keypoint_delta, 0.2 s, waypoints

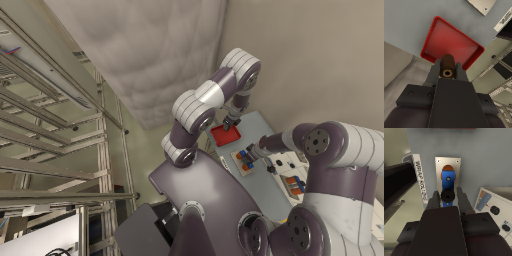R 308 703 175, 0 100 0, 83 0 55, 43. L 223 702 375, 0 100 0, -75 0 -66, 37. Base. Camera 1691, 0 89 46, 100 0 0

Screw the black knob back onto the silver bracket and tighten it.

R500500499519499481478500519 L500500500509500509490500492 B500500500
